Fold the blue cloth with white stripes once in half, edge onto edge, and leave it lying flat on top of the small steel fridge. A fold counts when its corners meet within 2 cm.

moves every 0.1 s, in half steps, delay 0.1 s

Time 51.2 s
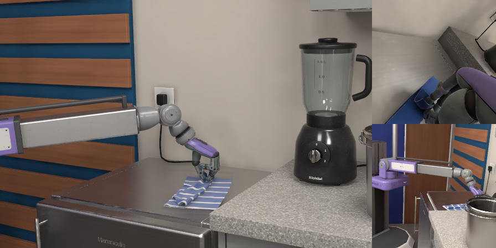C511 R512617659500600500600500503002t515540622i524560622m507554623r492532578l482532570e460568648

Rt500506500m500494500
Rt500507499i500497499m499494499
Rt500503499i500495499m499497499
Rm499497498
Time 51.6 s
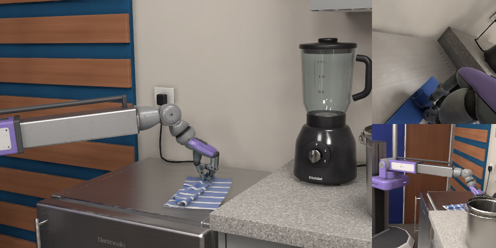C511 R512617659501600500600499503000t515540624i524557622m507553625r492532578l482532570e460568648

Ri500502501
Ri499500500
Ri500497499
hold
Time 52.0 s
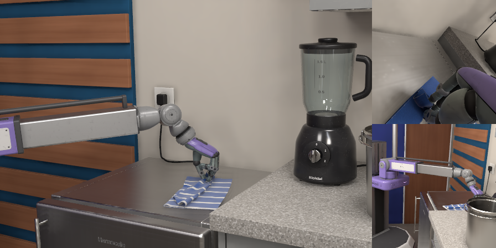C511 R512617659500600500600500503000t515540623i524555621m506553624r492532578l482532570e460568648

hold
Ri500497499
Ri500497499
Ri500496499
Rt500506498i499499500m500495498
Rt501513495i498497499m499492496r500499497l501500499
Rt502520491i497493497m499488494r500499496l501499496
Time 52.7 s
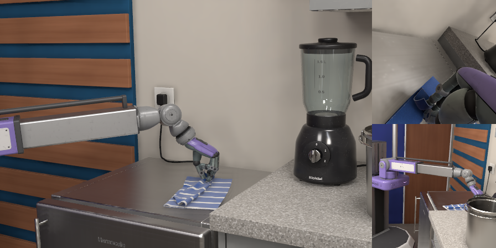C511 R512617659500600500600500503000t515540623i524552620m507553624r492532578l482532570e460568648

Rt503523490i497492497m498487494l502499496
Rr500499496l502499496
Rr500499496l502500496
Rt503521490r500499496l501499496
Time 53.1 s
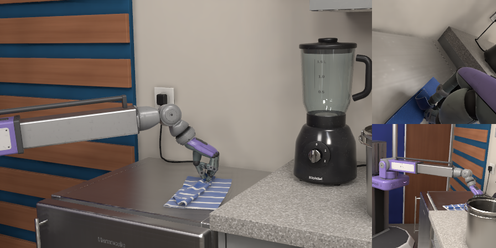C511 R512617659500600500600500503000t514542623i523552620m503550624r492531575l483531566e460568648

Rr500499496l501499496
Rr500499496l500499496
R503492499501498503500i499491497r500499496
R508480497500496506500r500499496l500500498
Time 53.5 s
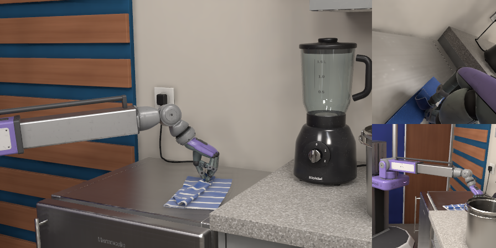C511 R512617659500600500600500503000t514542623i523552620m502549623r492529570l484530561e460568648

R520472493499494502500r500499496l500501498
R527472491501492492500r500500496
R534480490503490482500
R535494488502490477500r500500497
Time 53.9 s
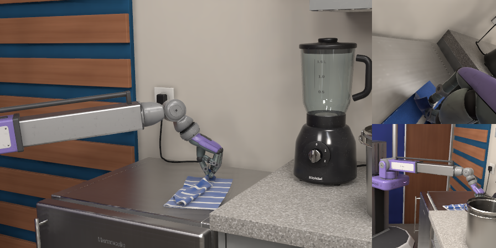C511 R516613659500600500600500506000t515542623i525552620m502549623r492528566l483531557e464565646

R527502491501492481500r500500497l501500500
R513502494
hold
hold
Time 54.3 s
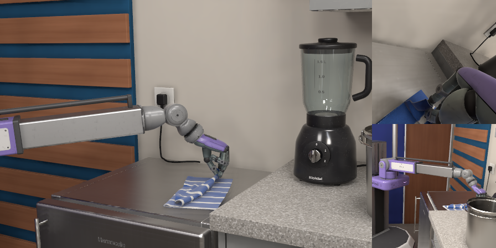C511 R521613657511599501599489512000t515542623i525552620m502549623r492528564l483531557e464567643

hold
R508506495502500494500
R516512491504500491500
R519516490502500490500
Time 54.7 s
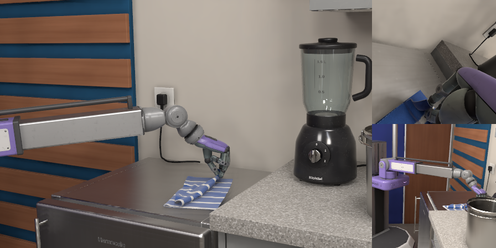C511 R523614657514599502598486512000t515542623i525552620m502549623r492528564l483531556e464568643

R516512491502500490500
R508506495
hold
hold
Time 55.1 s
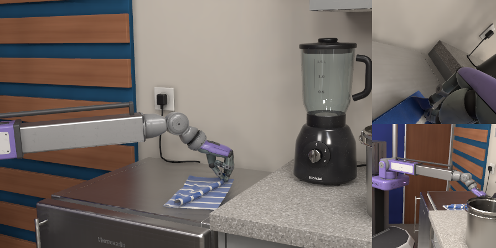C511 R526616656519598503598481511000t515542623i525552620m502549623r492528564l483531556e465573641

Rl500500501
R501498498t502513494i498496499m503496497r499501502l500500502
Rt501500498i499504501m503505499r499501506l500501509
Rt500491499i499510502m503510499r499502512l499501512
Rt499489500i500511502m502513500
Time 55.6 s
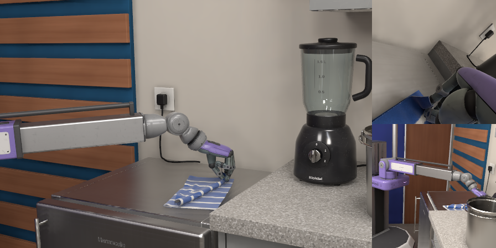C511 R526616656519598503598481511000t516542622i524554621m505552623r492529569l483531561e465573641

R498498499t499489500i499509501m502512500r500502506
Rt500495500i500503500m501506500l500501504
Rt500499500m500501500r500501501
Ri500499500
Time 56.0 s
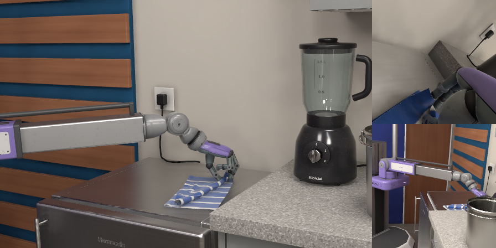C511 R526616656519598503598481511017t515531622i524563622m506564623r492532578l482532570e465573641

R501498498t500503500i500502500m500501500
Rt501508498i499499500m500498499r500499498l501500499
R503498497500500496500t501514496i499496499m500495498r500499496l501499496
R507496498499500491500t501515495i499494499m500493498l502499496
R511496498501500487500t501510496r500499496l502499496
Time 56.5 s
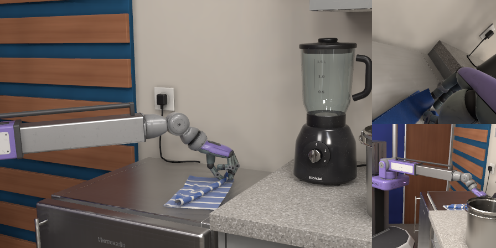C511 R526616655520598503597480511008t516539620i523562622m506562622r492531577l482532569e465573641

R514496497501500485500t500502500m500499500r500499496l502500496
R516496491502500484500t500497501i500501500r500499496l501499496
R518494492502500484500t500495502m500502501r500499496l501499496
R520494493501500485500t499495502r500499496l500500498
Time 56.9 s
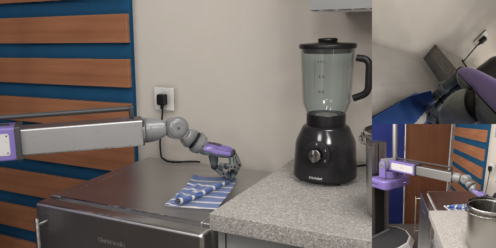C511 R530616655529596503595471511000t516545618i523559622m506558621r492530572l484531563e465576641

R519494495501500485500t499496502i501502501m500502501l500501500
R510496495502500490500t499496502r500500499l500501503
Rm500501501r500501501l500501504
Rt500492501i500501500m500503501r499502506l499501506
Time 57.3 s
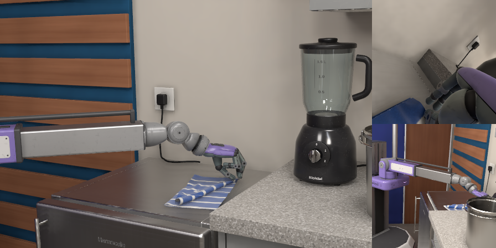C511 R534615654537593504592463511007t515539621i524562623m506560622r492529570l483531562e465579639

hold
Rl499501504
Rr500501502
Rr500500502l500501502
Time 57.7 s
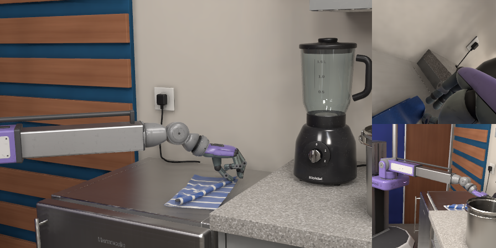C511 R534615654537593504592462511016t515532622i524563623m506563623r491532577l482532568e465579639

Ri500501500m500501500l500501502
R501480498500502500500t500496500i500505500m500504500l500500503
R499458497501506503500t500492500i500508500m500507500
R492448493501514509500m500507500
R484454485501520515500
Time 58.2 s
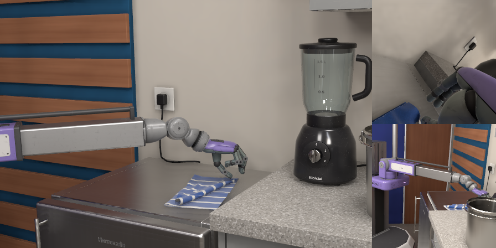C511 R534611654536593504593464508026t515527622i524568623m506568623r491531578l481532570e465576640

R477468476501524520500
R470476471503528520500
R464484467502530522500
R460490465501528524500
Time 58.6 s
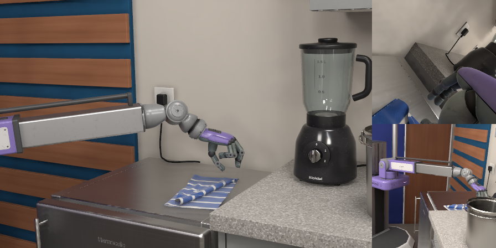C511 R527605648522597499597478489032t515524622i524571623m506571623r491531578l481532570e464564642

R457494462501528524500
R457496462501528524500
R456498459503530520500
R456498459504532512500
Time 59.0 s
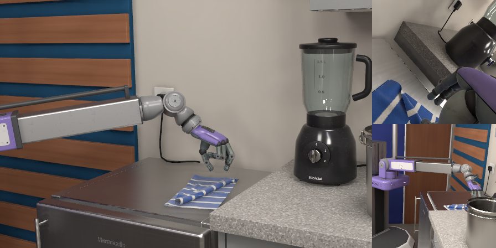C511 R520604642508600498596491473032t515524622i524571623m506571623r491531578l481532570e463560641

R454498459502536507500
R453500461500536504500
R453502461500536504500
R454504459502536505500
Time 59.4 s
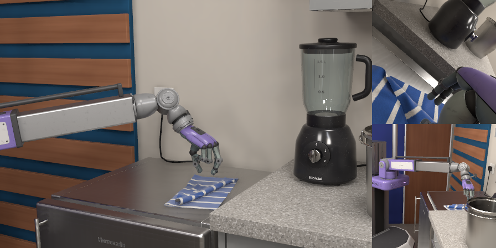C511 R509605634503600499585497448032t515524622i524571623m506571623r491531578l481532570e458558639

R456506459502538505500
R459508463500536504500
R470506473499526502500
R484502485499512502500
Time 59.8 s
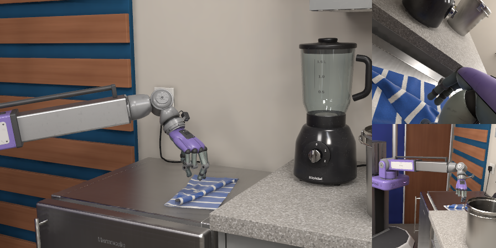C511 R502606627501600500572499431032t515524622i524571623m506571623r491531578l481532570e455559638

hold
hold
hold
R495498492501484498500t500502500i500499500m500497500
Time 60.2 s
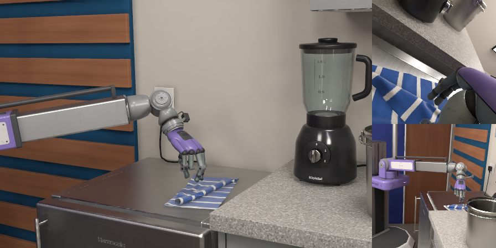C511 R501606626500600500570500429032t515524622i524571623m506571623r491531578l481532570e454559638

R493496484501468498500i500501500m500499500
R489496479499460497500t501507499i500498500m500496499r500500498l501500499
R491496479499458497500t500502500m500498500r500500499l501500501
R489496479500458496500t500503500i500499500m500497500l501500500
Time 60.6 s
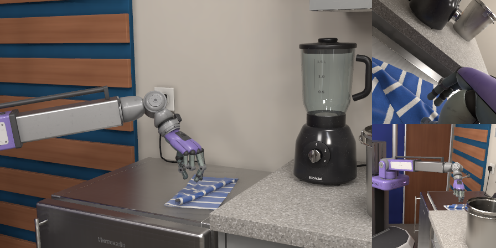C511 R500606624501600499583498445026t516528621i524570623m506569623r491531578l482532570e450559632

R490496481500458496500t500508498i499496500m500495499r500499497l501500498
R489498479500460496500t500499500i500499500m500501500r501500500l500501501
R489498479501460498500t500497501r500500501
R489498479501458498500m500503501
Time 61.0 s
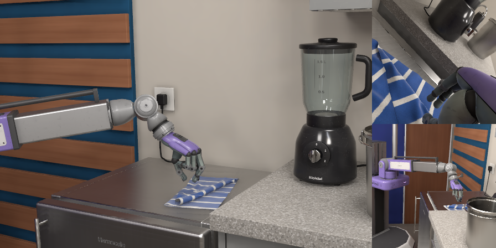C511 R498606619504600499597496474022t515530621i523568623m506567622r492531578l482532570e444560620

R489498479500458496500
R489500479500458496500
R489502479500458496500r500500499
R490502477501458496500
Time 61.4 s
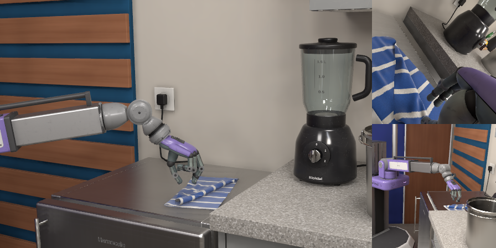C511 R497606616506600500600494499025t515528622i524568623m506568623r491531579l482533571e441561612

R490502477504460495500
R489502474505460493500
R489502474505458493500
R488504476503458493500
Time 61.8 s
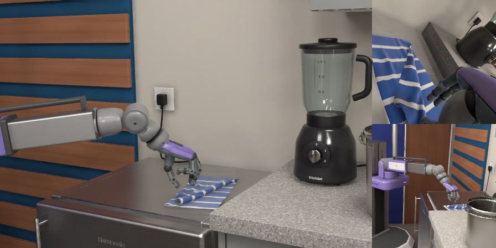C511 R495607612510599504596490527026t515527622i524568623m506568623r491531578l482533571e440562601

R490504477503460493500
R489506479505460493500
R491510479505458493500
R492516482505460493500
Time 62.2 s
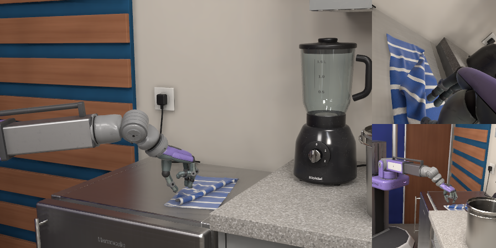C511 R493608608513599509584485553026t515527622i524568623m506568623r491531578l482533571e440565589

R493520484505462493500
R495528492504468495500
R500532500503476497500
R504524506502486501500
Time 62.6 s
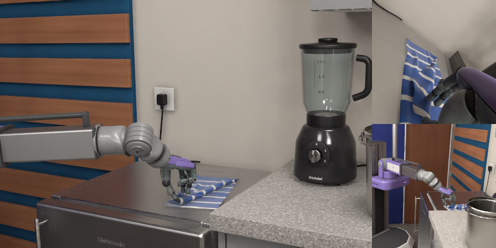C511 R492614606514598515566479572026t515527622i524568623m506568623r491531578l482533571e445572579

R507510509
R508502512
R508500512
R506498507
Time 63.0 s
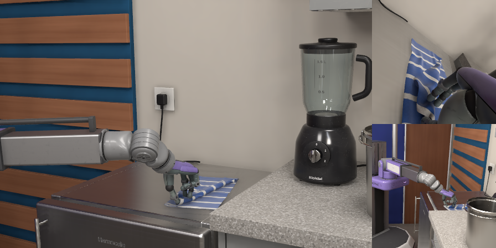C511 R494616608513598516565480574026t515527622i524568623m506568623r491531578l482533571e447573580

hold
hold
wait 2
R496500500492494505500t500502500m500498500
R496502500483490511500t500505500i500496500m500494500
